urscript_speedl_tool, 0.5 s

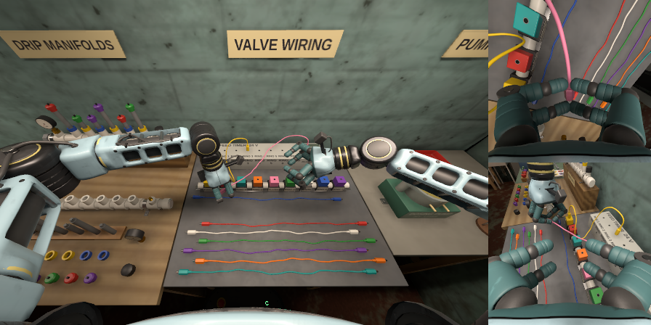R 120 376 315, -87 45 20, 23 1 97, 38, tips 19 -27 112, 19 27 112, -19 27 112, -19 -27 112. L -71 478 283, 12 99 -9, 40 -13 -91, 1, tips 18 8 108, 19 -9 108, -19 -6 108, -19 7 108. Base. Head 0 49. Camera 592, 0 75 66, 100 0 0

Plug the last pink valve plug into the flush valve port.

speedl(in_tool([0.024, 0.007, -0.009, 0.01, 0.44, -0.01]), a=5) # right
rq_move(166) # right
set_thumb([0.000, 0.000, 0.000]) # right
set_index([0.000, 0.000, 0.000]) # right
set_middle([0.000, 0.000, 0.000]) # right
set_ring([0.000, 0.000, 0.000]) # right
speedl(in_tool([0.072, 0.013, -0.054, -0.14, 0.62, 0.35]), a=5) # left
rq_move(255) # left
set_thumb([0.000, 0.000, 0.000]) # left
set_index([0.000, 0.000, 0.000]) # left
set_middle([0.000, 0.000, 0.000]) # left
set_ring([0.000, 0.000, 0.000]) # left
set_base([0.000, 0.000, 0.000])
set_head([0.00, 0.00])
